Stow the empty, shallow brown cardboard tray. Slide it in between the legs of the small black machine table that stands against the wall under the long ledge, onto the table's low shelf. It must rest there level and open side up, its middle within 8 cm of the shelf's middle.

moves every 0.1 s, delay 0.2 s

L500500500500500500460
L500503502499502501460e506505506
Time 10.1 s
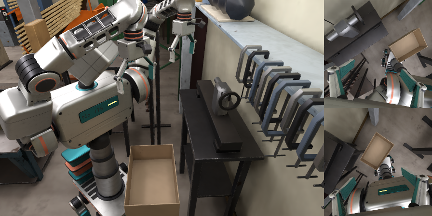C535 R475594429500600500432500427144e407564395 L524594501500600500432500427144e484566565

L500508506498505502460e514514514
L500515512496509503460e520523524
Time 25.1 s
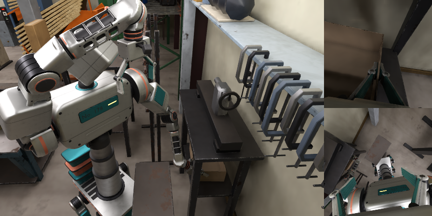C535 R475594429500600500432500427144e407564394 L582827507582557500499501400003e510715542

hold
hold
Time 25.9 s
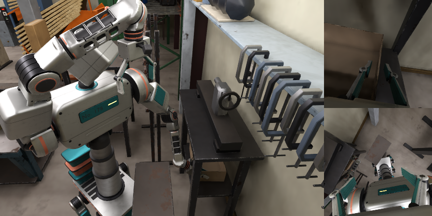C535 R475594429500600500432500427144e407564394 L580826507582557501499503400043e511715543

L467451500
L457459499499501501500
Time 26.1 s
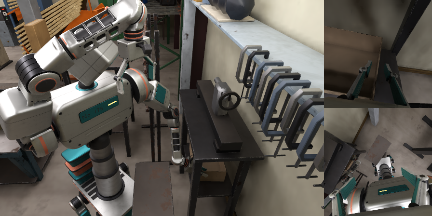C535 R475594429500600500432500427144e407564395 L577819507582558501499503400043e514711548

L446474498499501503500
L438490498498501504500
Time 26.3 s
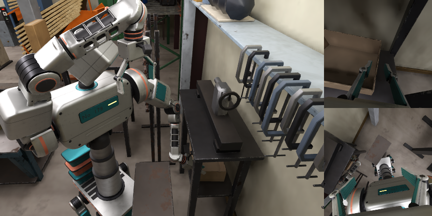C535 R475594429500600500432500427144e407564395 L572811507582558501499503400043e516706555

L433500497498502505500
L434505497498502505500
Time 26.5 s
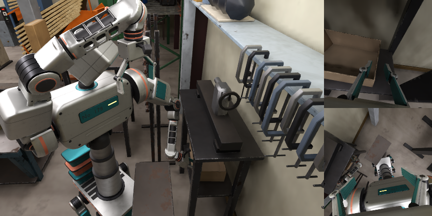C535 R475594429500600500432500427144e407564395 L563807507580560499498502400043e517703560

L438507496498502505500
L446507497499501504500
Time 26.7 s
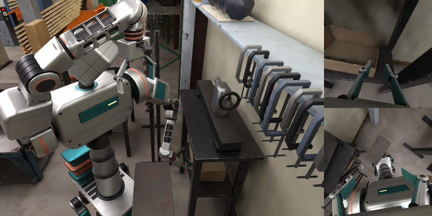C535 R475594429500600500432500427144e407564395 L552807506578562498497501400043e515703562

L455506497499501503500
L467505498499501502500
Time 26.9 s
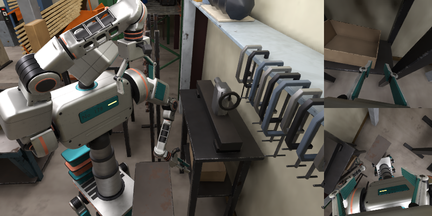C535 R475594429500600500432500427144e407564395 L542808506576564496495500400043e512705563

hold
hold
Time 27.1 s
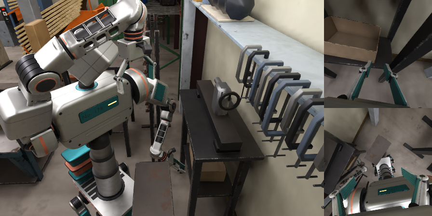C535 R475594429500600500432500427144e407564395 L536809506576565496495499400043e510706563

hold
hold
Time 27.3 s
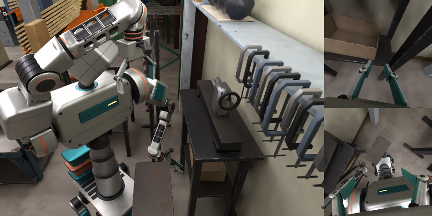C535 R475594429500600500432500427144e407564395 L531810505575566495494499400043e508707563

hold
hold
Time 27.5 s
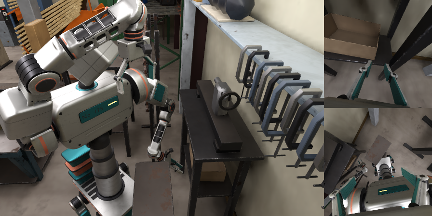C535 R475594429500600500432500427144e407564395 L531810505575566495494499400043e508707563

L500500500
hold
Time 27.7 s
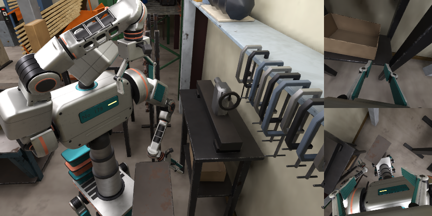C535 R475594429500600500432500427144e407564395 L531810505575566495494499400043e508707563

hold
hold
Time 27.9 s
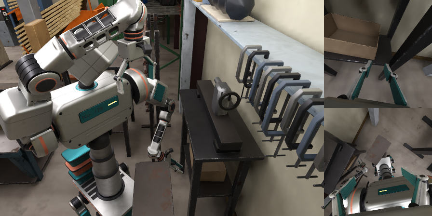C535 R475594429500600500432500427144e407564395 L531810505575566495494499400043e508707563

hold
hold
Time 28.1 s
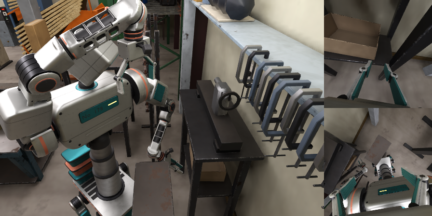C535 R475594429500600500432500427144e407564395 L531810505575566495494499400043e508707563

done
